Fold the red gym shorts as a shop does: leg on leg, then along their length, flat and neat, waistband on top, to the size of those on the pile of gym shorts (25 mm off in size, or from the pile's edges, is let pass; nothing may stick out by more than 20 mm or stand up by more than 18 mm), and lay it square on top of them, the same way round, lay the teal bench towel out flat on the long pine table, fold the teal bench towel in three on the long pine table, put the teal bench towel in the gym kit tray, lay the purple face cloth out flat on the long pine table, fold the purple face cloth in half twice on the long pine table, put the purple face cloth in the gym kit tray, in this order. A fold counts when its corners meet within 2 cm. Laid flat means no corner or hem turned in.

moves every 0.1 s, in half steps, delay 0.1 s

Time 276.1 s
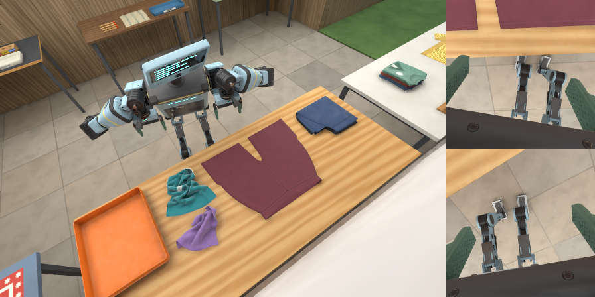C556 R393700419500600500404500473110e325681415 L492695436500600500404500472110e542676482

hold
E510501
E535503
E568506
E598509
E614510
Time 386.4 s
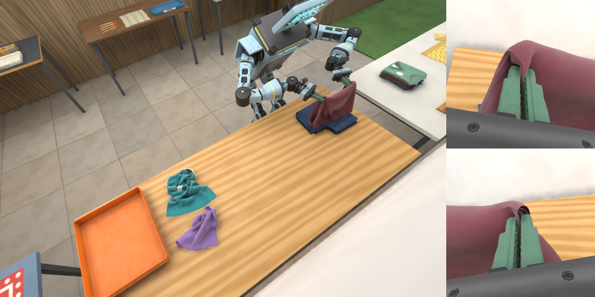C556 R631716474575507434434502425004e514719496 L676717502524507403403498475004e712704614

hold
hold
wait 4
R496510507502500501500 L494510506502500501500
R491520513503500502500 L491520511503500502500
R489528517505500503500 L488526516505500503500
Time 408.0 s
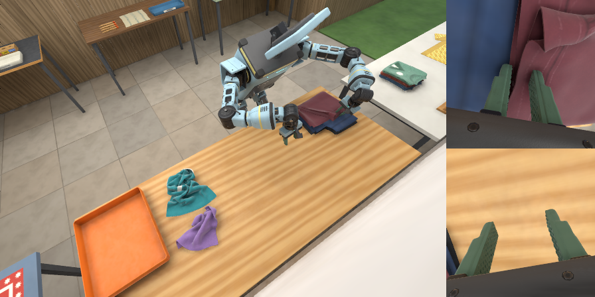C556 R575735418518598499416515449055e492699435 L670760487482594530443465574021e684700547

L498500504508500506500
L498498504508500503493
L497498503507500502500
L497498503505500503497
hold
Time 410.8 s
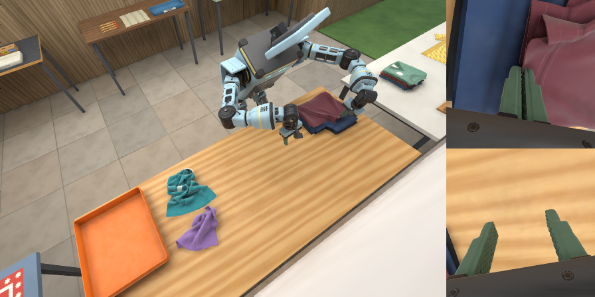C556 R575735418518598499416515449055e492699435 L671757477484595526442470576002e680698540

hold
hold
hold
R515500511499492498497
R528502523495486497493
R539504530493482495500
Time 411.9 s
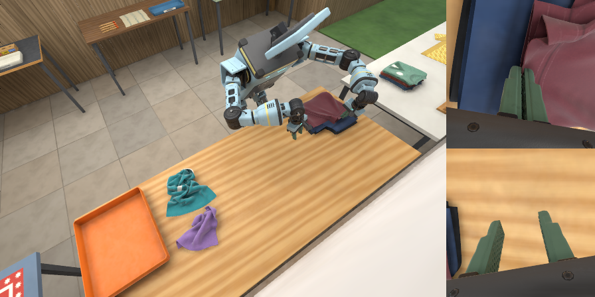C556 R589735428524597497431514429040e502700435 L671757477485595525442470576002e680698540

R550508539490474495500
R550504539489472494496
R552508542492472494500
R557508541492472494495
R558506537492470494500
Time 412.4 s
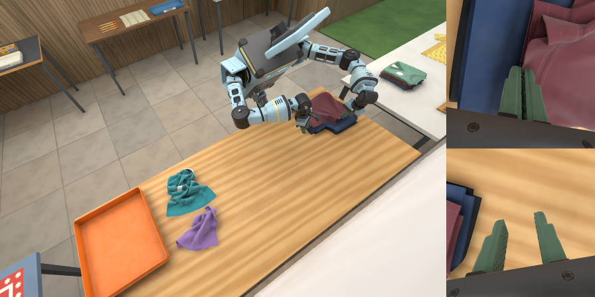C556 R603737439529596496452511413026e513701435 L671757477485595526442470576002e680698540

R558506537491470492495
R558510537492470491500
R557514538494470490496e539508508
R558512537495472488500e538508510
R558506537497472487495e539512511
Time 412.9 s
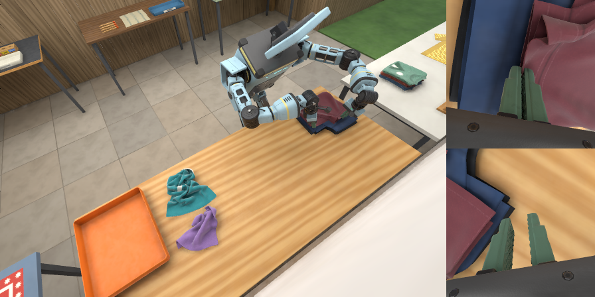C556 R618740449537593498479507402017e524703438 L671757477484595526442470576002e680698540

R558504537497470487500e537512512
R557504535497470487497
R557506535497472487500
R554512535498474489500
R549514532498474489500
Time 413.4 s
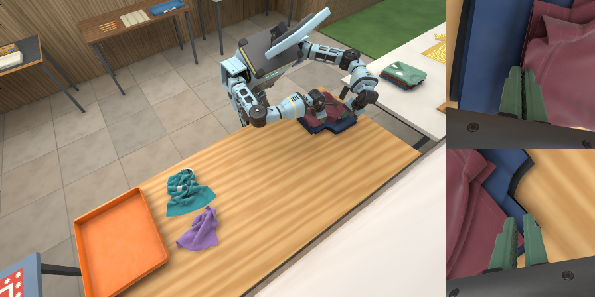C556 R634742459547588507506505400009e535707442 L671757477485595525442470576002e680698540

R546514529498474489491
R543516528498476489500
R542518527498478489500
R538522522498482491500
R536524519499488496500e526510517
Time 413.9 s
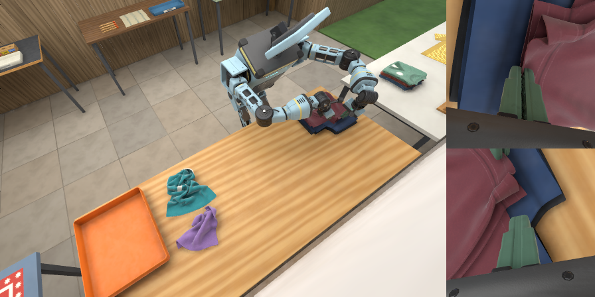C556 R646746466553583517529501404000e543713446 L671757477485595525442470576002e680698540

R532530515e526508517
R526534512
R514524507
hold
hold
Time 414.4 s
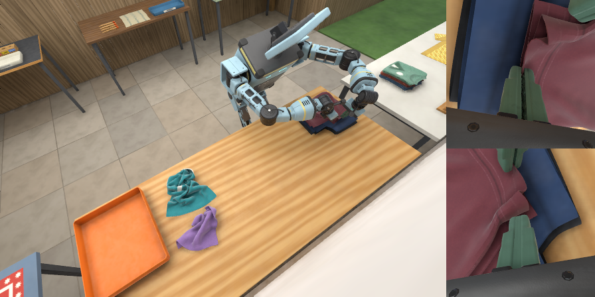C556 R653753470553583518532500405000e547715450 L671757477484595525442470576002e680698540

hold
R506504500
R511508501
R514512501
R513514502
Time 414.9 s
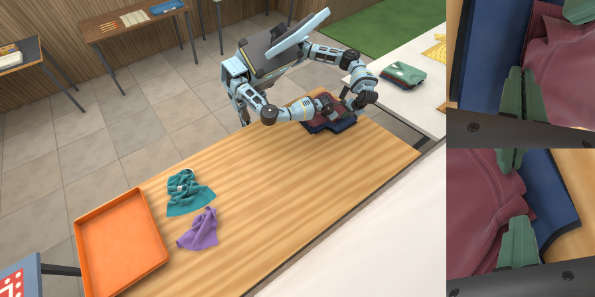C556 R654754470553583518532500405000e549716451 L671757477484595525442470576002e680698540

R510516502
R507516502
R505516503
R505516503
R504516502
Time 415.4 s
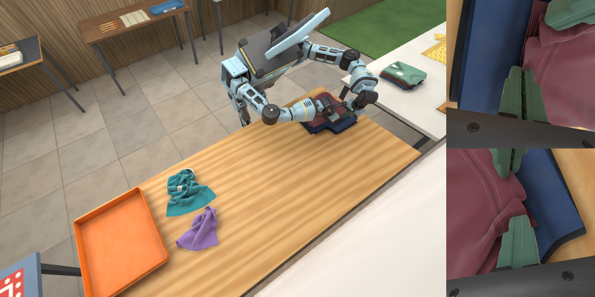C556 R656758470553583518532500405000e551718453 L671757477484595525442470576002e680698540

R503514500
R501510502
hold
R500506500500500500500
hold
hold
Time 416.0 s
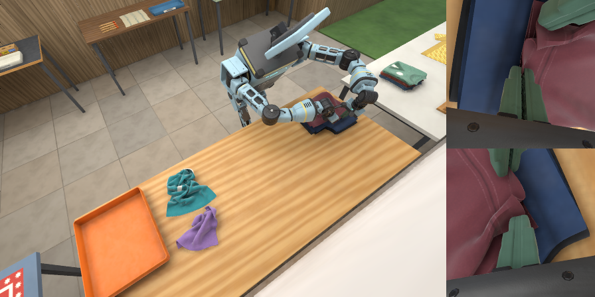C556 R657760470554582518532500405000e551719453 L671757477485595525442470576002e680698540

R502506496 L502500499
R502506493
R504506489
R504508483 L502502496
R503508482 L500502494
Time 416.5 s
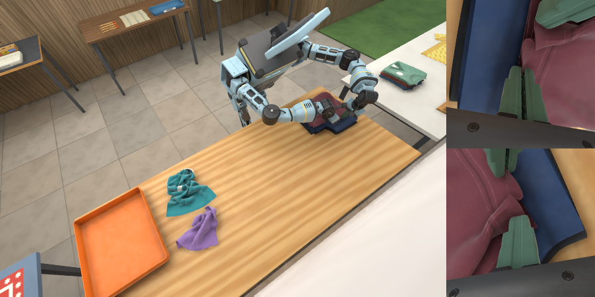C556 R658760469554582519533500405000e551719453 L672757476485595525442470576002e680698539

R503508482 L499500493
R504510480 L499500493
R503510479 L501502492
R503510479 L502502490
R503508479 L502500487
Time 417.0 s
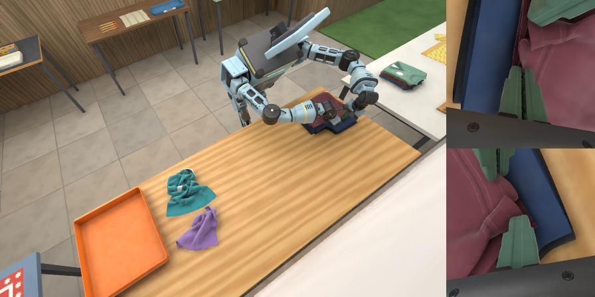C556 R658760466554582519533501406000e552719454 L671757475485595525442470576002e679699537

R502508477 L502500487
R502508477 L502502487
R503510479 L502502485
R501510480 L504502483e488494484
R500510482 L504500483
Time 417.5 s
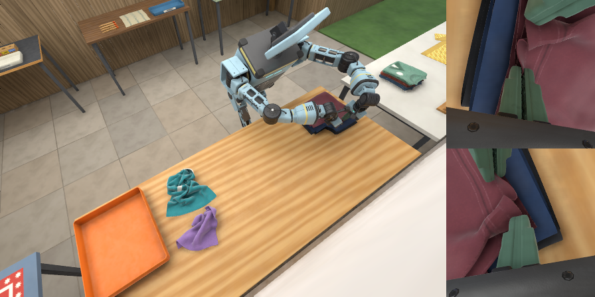C556 R659760462554582519533501406000e552719454 L672757471484595526442470576002e676698534

R500510482 L503498482
R500510484 L502500485
R500508484 L502502487
hold
hold
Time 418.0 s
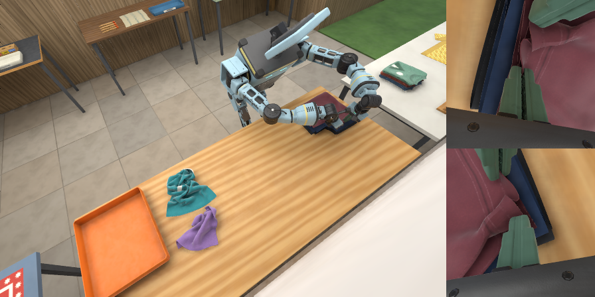C556 R659760460554582519533501405000e553718454 L672757468484595525442470576002e673698530

hold
hold
R495492491498500501514
R489474488498502501511e489478488
R485464489
R484464490500504503500
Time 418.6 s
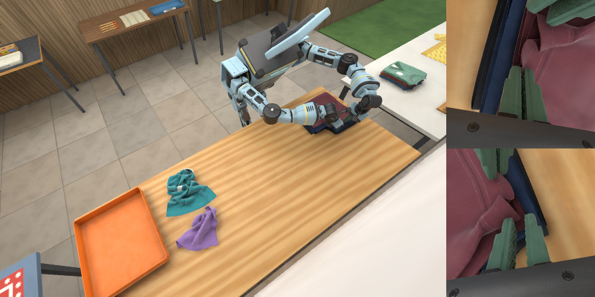C556 R657755458554582518532500405011e551715452 L672757468484595525442470576002e673698530

R481476493504510507500
R480480496506518510505
R475484495506522513500
R470482499507522515504
R467484502507522515500
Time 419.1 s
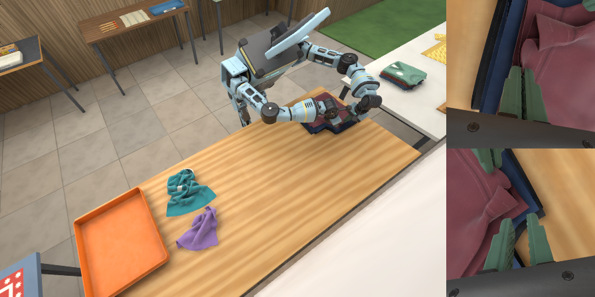C556 R651750456548587514516507402019e548711449 L672757468484595525442470576002e673698530

R467484505506524516503
R467488505507524518500
R467490508509524516504
R464494510509526516500e489482491
R461496513507526518503
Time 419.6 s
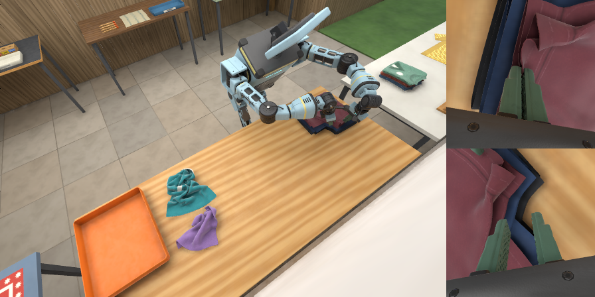C556 R642747458537592511491515402026e545706447 L672757468484595525442470576002e673698530

R461496513507526518500
R462500512509526516500
R465502509508526515500
R471502509508528512504
R474502510508528509500
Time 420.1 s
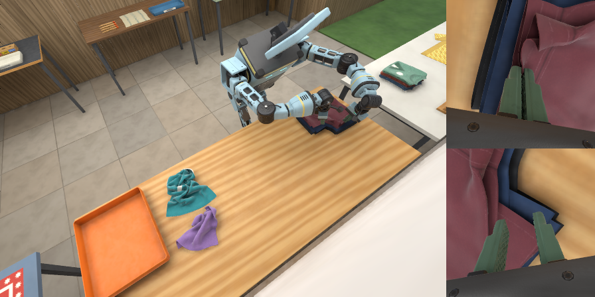C556 R632746461527596509465519408033e542705445 L672757468485595525442470576002e673698530

R473502508508528509500
R474504507508528509500
R475506508507528508503
R477508510507526508500
R478508511507526508500e490498495
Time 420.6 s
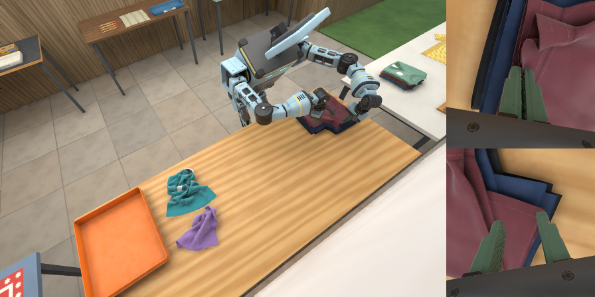C556 R625747464522597509441521422036e538705443 L672757468484595525442470576002e673698530

R481510511507524508500e490494495
R482510510507524508503e495500497
R482510510505522506500
R484510509505520506500
R485510507505518506500
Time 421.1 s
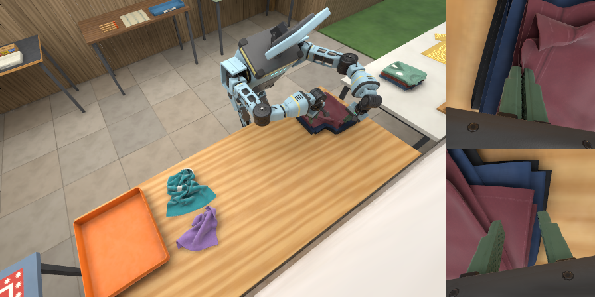C556 R620750466518598510424521438039e536706442 L672757468485595525442470576002e673698530

R488510508504516505500
R491506505503510503500
R497502503501504502504
R500500500500500500500
R501500502500500500497
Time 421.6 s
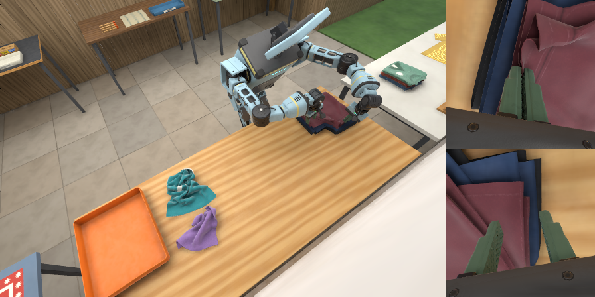C556 R619751467517598511419520445043e535707442 L672757468485595525442470576002e673698530

R500500500
hold
hold
R500502497503498495492
R500506497505496488481
R500510497508496482500
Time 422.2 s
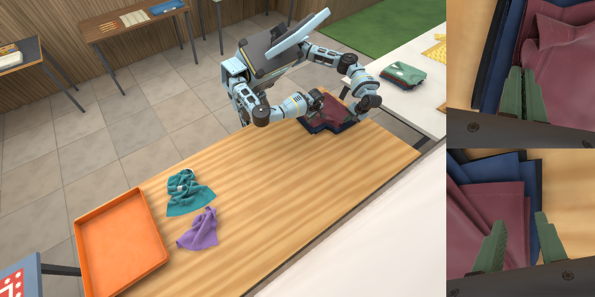C556 R619752467519597512420523445025e533708441 L672757468484595525442470576002e673698530

R499512498510498481489
R499514498511498480500
R501518502511496480491
R503520500511496482500
R503518500508498485500
